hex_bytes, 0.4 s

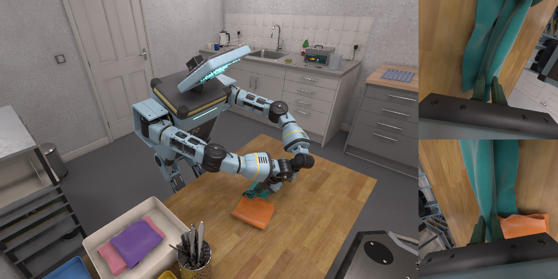R 206 837 823, -42 86 29, 71 51 -49, 13. L 309 849 932, -54 75 38, -62 -66 43, 14. Base. Camera 1651, -2 54 84, 100 4 0

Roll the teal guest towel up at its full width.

80082A7FF800800800E928057CE7FC7C28057FFE74800800800
